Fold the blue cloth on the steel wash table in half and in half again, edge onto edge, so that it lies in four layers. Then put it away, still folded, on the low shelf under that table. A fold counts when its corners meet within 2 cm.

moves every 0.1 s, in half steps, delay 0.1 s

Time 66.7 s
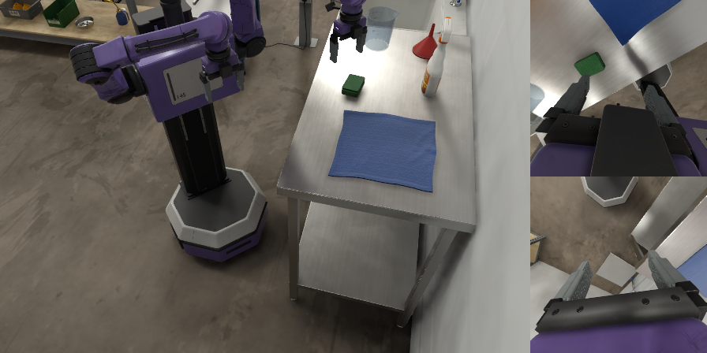C550 R459699498500600500588500548094e378656482 L557708552500600500412500452094e474643562

hold
L500506489500496500500
L498518473500490500500
L497534448500482500500
L496548424500474500500
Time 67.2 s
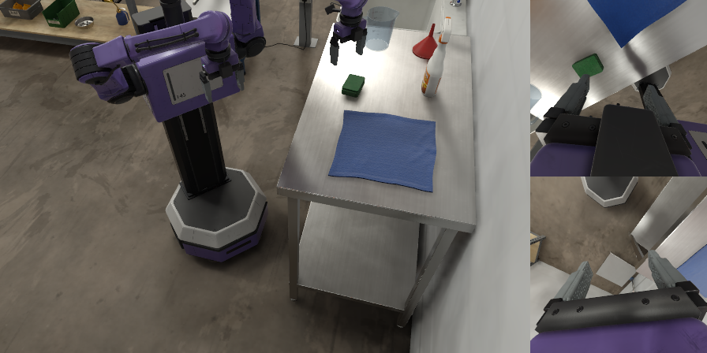C550 R459699498500600500588500548094e378656482 L556710549500600500414500449094e474643561

L495558405500468500500
L494564397500464500500
L494568393500464500500
L494568391497464499500e527522466
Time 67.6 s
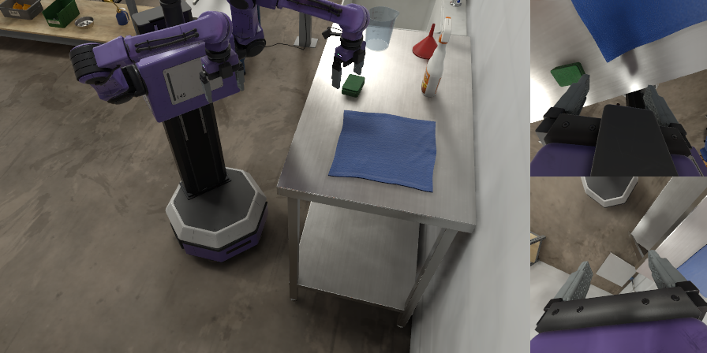C550 R459699498500600500588500548094e378656482 L556721532500600501427500432094e476647552

L494568391497462499500e535520475
L494568391497462499500e541520478
L496568390500462500500e544528470
L496568390498464501500e543536462
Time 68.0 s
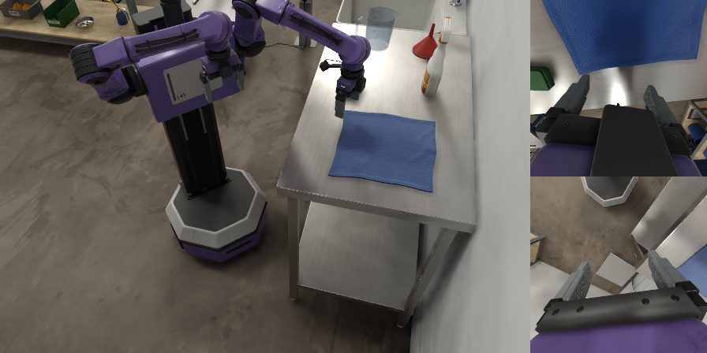C550 R459699498500600500588500548094e378656482 L555734512500600501445501417094e481652546

L494566393497464499500e534546455
L496562401497466499500e523552450
L496550418499472498500
L497536437497480499500
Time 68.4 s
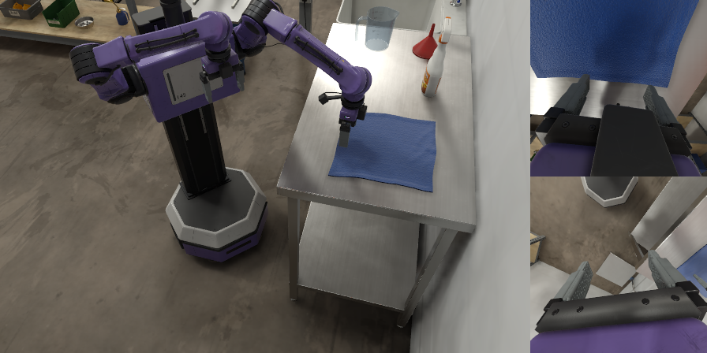C550 R459699498500600500588500548094e377656482 L554746493500600501465501406094e488660538

L498522462497486499500
L500510483
hold
hold
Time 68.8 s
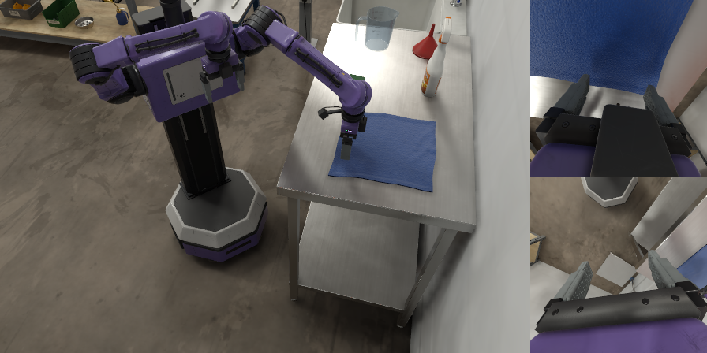C550 R459699498500600500588500548094e378656482 L553750486500600500473500404094e490665533

hold
L501518497
L502538495
L504550494
L504546494
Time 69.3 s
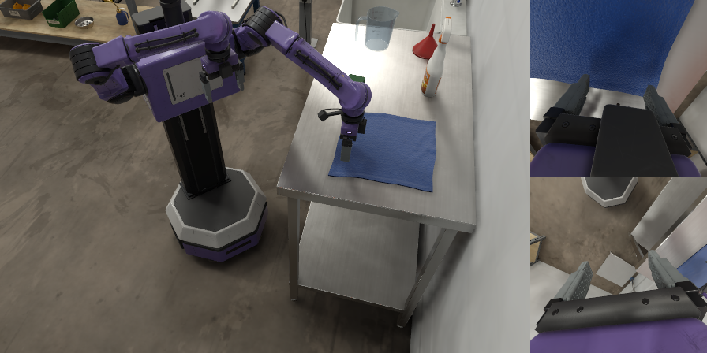C550 R459699498500600500588500548094e378656482 L553753486500600500473500404094e491667532

L501540497
L500532500
L498522501500498500500
L500510500
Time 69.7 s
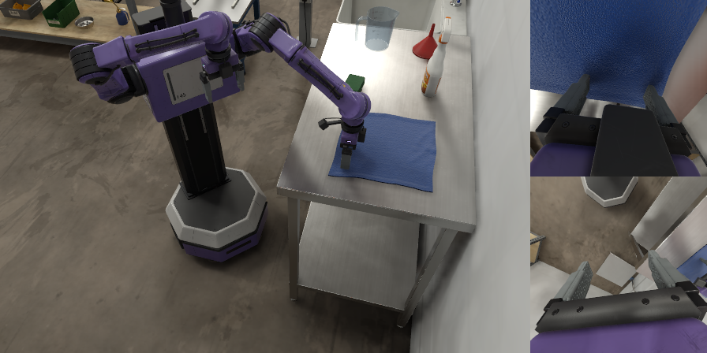C550 R459699498500600500588500548094e378656482 L554760485500600500473500404094e492670530

L500502500
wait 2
L500506500
L500508500
L500508500
L500508500
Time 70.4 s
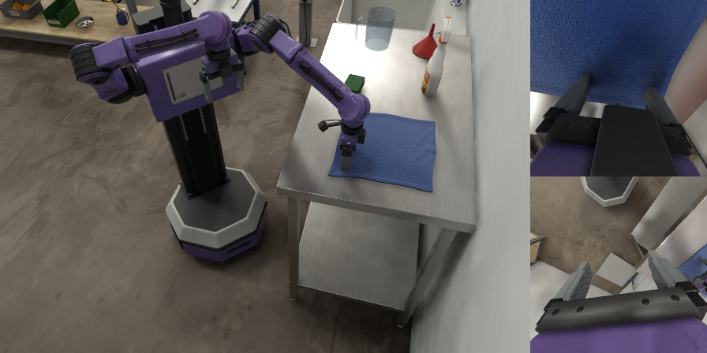C550 R459699498500600500588500548094e378656482 L554762485500600500473500404094e493671530

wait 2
L484506493
L467506483500496500500e491492504
L449504473500494500500e488486507
L437504465500492500500e488484509
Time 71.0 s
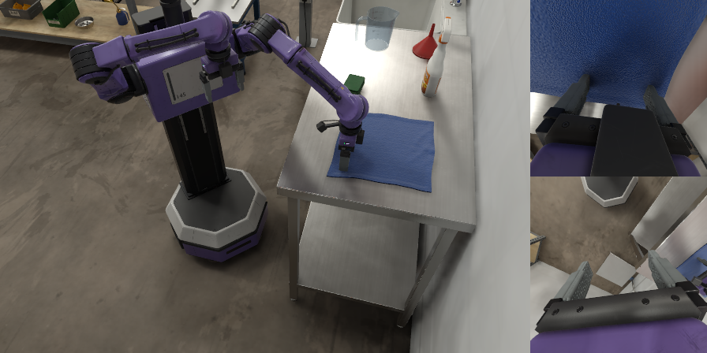C550 R459699498500600500588500548094e378656482 L552762484500600500474500403094e492670530

L430506463501492502500e488484509
L427506462501492502500e490486508
L427506462501492502500e492488507
L427506462500492500500e494490507
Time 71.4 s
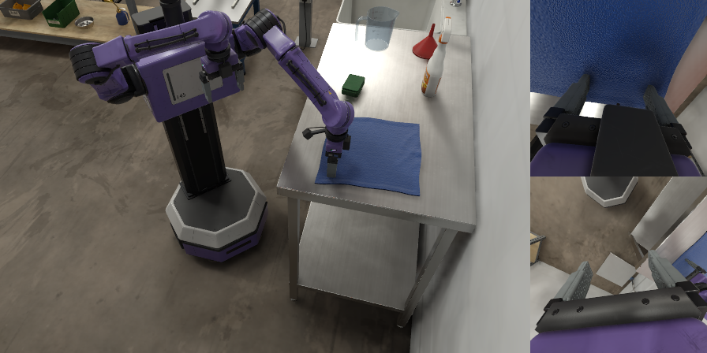C550 R459699498500600500588500548094e378656482 L540762478500600500479500402094e489667532

L427506462500492500500e495492504
L430506463501492502500e497496503
L441506469501494502500e496500500
L454504477501496502500e497500499
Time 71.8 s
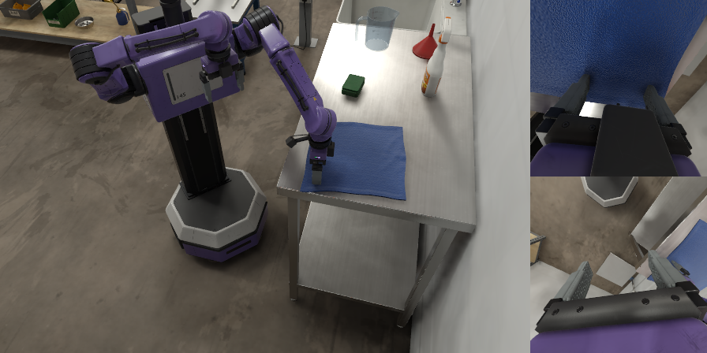C550 R459699498500600500588500548094e378656482 L527762471501600500484500401094e488665533

L473494487e501496504
R503502501500502500500 L489482494e506490510
R513508506504510499500 L497466499
R526518511507522495500 L501454502
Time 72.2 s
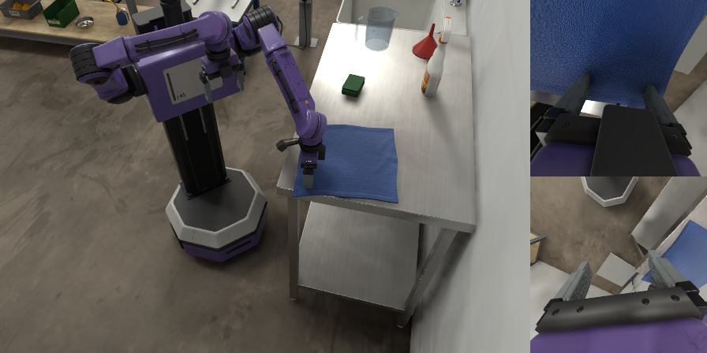C550 R459699498500600500588500548094e378656482 L521761468500600500485500401094e488665533

R544530519513540490500 L507444508
R560542526516552487500 L518440514
R572550530520562486500 L536444527500498500500
R577552532522566485497 L552456540
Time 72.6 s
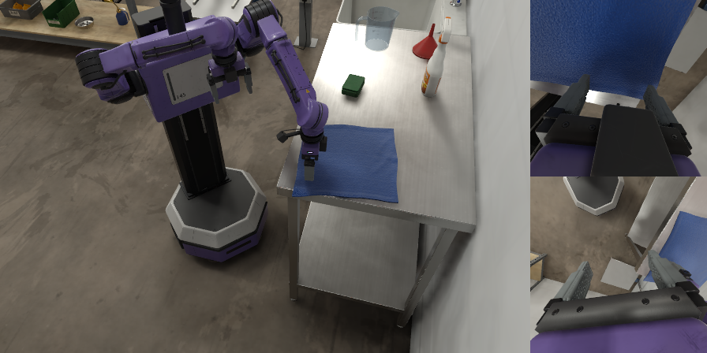C550 R466704501505600506596493527094e382660479 L523751469500600500485500401094e488661537

R580554533522570485500 L568474553
R580554533521570483500 L577488560500500500497
R581554533521570483500 L581500563
R581552531523570482500 L583504564
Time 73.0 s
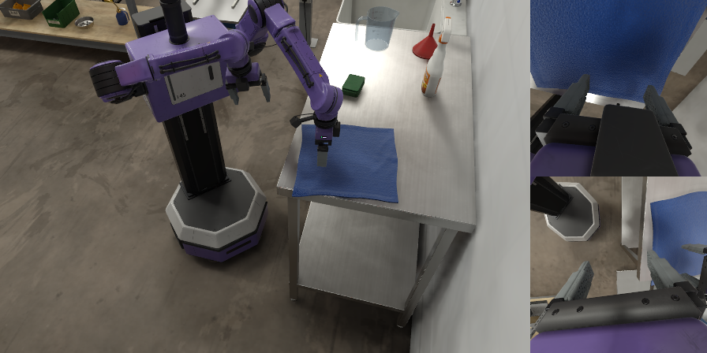C550 R480714506519597514597484483091e390666476 L534745478500600500486500401091e493656543

R581552531523570482500 L584504566
R580552529523568482497e536522505 L584504566500500500497
R580552529521568483500 L584504566
R580552529521570483500 L583504564
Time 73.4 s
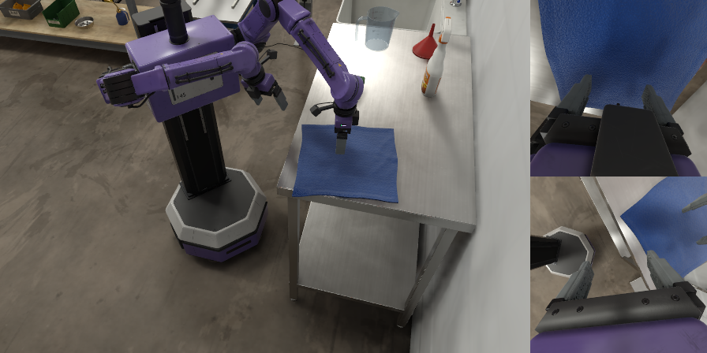C550 R495724512535592516578480441088e397672475 L549746490500600500486500401088e501655549

R580552529521570483500 L583502564
R579552525521570481500 L581504565
R578552523521570481500 L581504563
R576552524521568483497 L578504562502500499497
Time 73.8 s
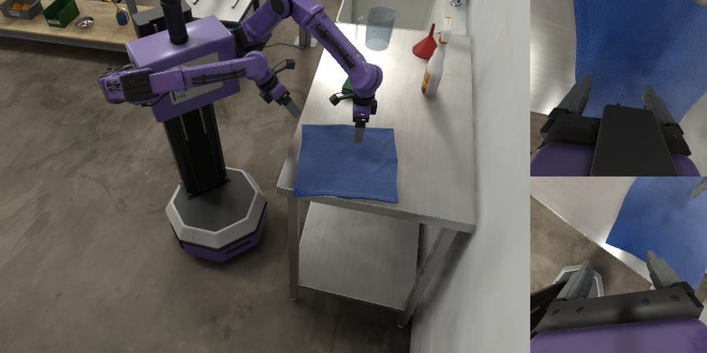C550 R510733517549587509543485411088e406674480 L565746502500600500486499401088e509657554

R573548523521564483500 L571502556
R564542520518558485500 L562504549
R542528514511538489500e538526526 L540502531
R519512505504518494500e520542492
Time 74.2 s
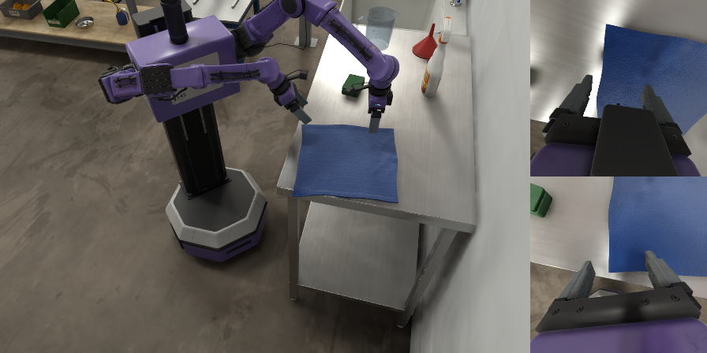C550 R523743521558581497502495400085e417677489 L578747512500600500486500401085e516659559

Re507556469
Re504562466
R502502499501504497500e505558474 L500500500
R512508504503512497500e512542493 L513500510
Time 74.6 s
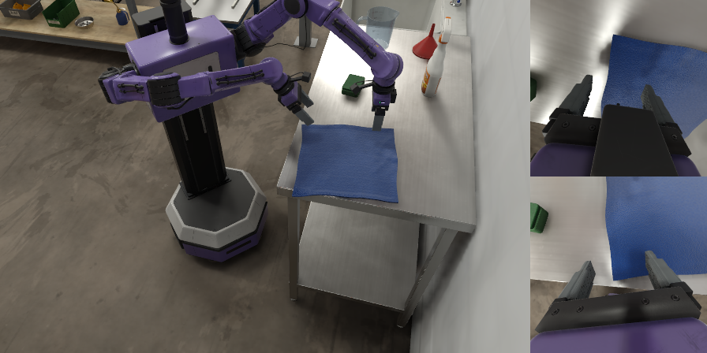C550 R526744521560580494494497400085e420686486 L580747514500600500486500401085e518660559

R518512508505516496500 L522502517
R516510507
R506506504502506499500 L507500506
R499500498
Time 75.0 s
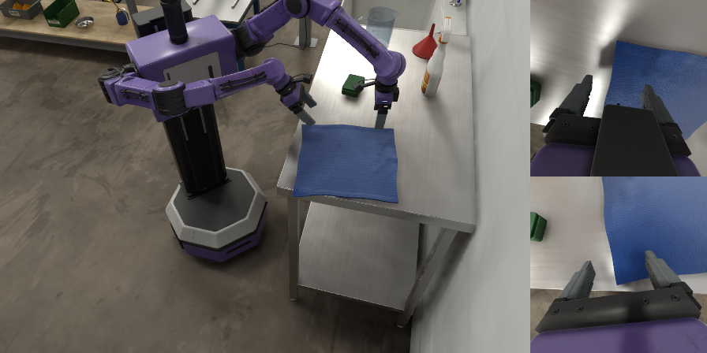C550 R528746523561579492487500401085e422692486 L583747516500600500486500401085e519661560

hold
hold
R506514500500500500478 L500516500500500500477
R510532498500500500460 L501532497500500500460
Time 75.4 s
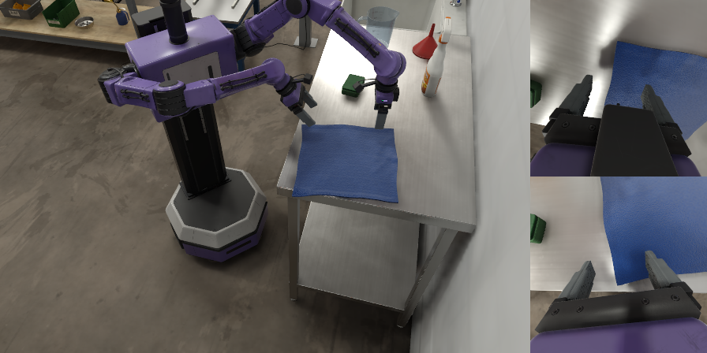C550 R528746522561579491486500401085e422692486 L583747516500600500486500401085e519661560

R516548496500500500460 L500548496500500500460
R516552496500500500473 L500554496500502500470
R514546497 L500548496
R506540500 L499540498
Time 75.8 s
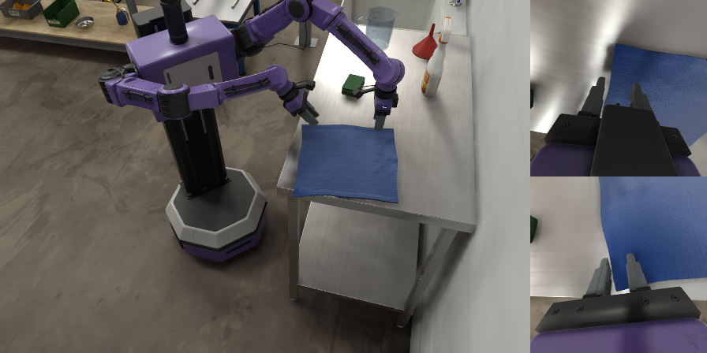C550 R531753522561579491486500401025e424696488 L583755515500600500486500401036e521663558

R502532499 L499530498
R499526498 L498526501
R500516500 L500516500
R500508500 L500508500
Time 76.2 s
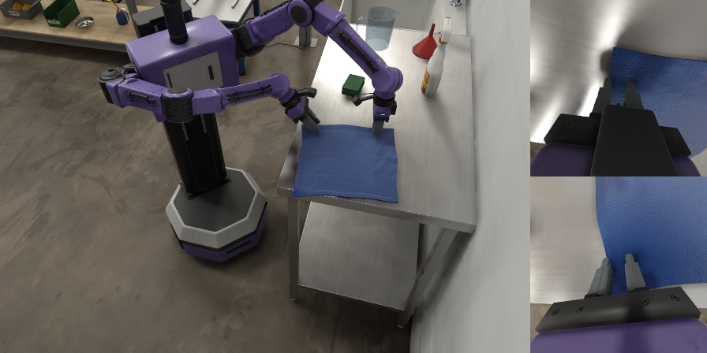C550 R532760521561579491486500401025e425700488 L583761515500600500485500401025e522666557

hold
hold
R500508500500500500494 L500504500500500500494
hold
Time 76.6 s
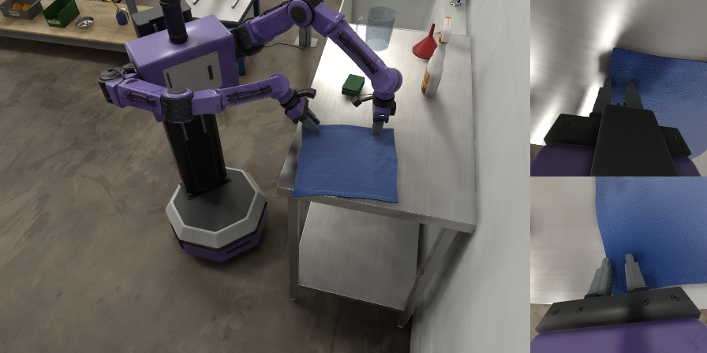C550 R532760522561578491486500401025e425700488 L583762515500600500485500401025e523666556

hold
hold
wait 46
R500508500501500502493 L500506500501500502493
hold
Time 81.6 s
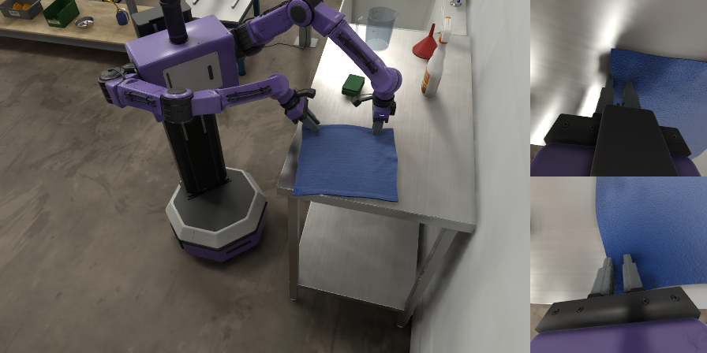C550 R532760522562578491486500401019e425700488 L583762515501600500485500401019e522666557

hold
hold
R500506500501500502496 L502506499500500500496
hold
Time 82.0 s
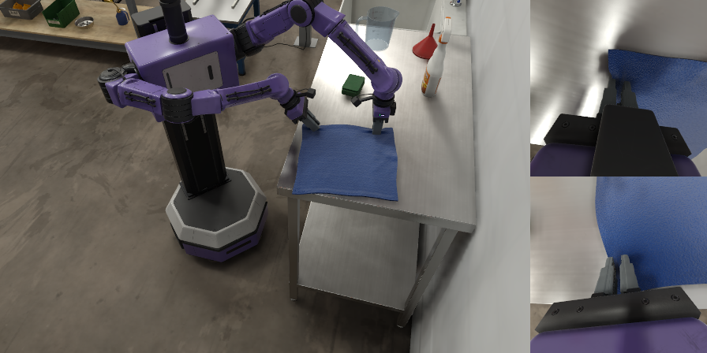C550 R532760522562578491486500401012e425700488 L583761515500600500485500401012e523666557

L502506499500500500497
hold
R502506499501500502495 L501506502
hold
